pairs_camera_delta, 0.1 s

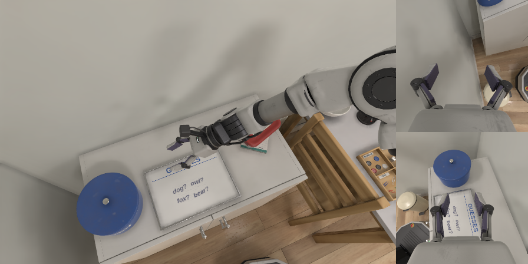R -70 74 678, -78 43 46, -22 -87 44, 55. L -278 621 375, -42 -25 87, 90 0 44, 96. Camera 865, 1 -44 -90

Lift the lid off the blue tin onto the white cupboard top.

R: position x=-45 y=+13 z=-28 rotation rx=+0.6 ry=+2.7 rz=+0.9 | L: position x=+0 y=+0 z=+0 rotation rx=+0.1 ry=+0.0 rz=+0.1
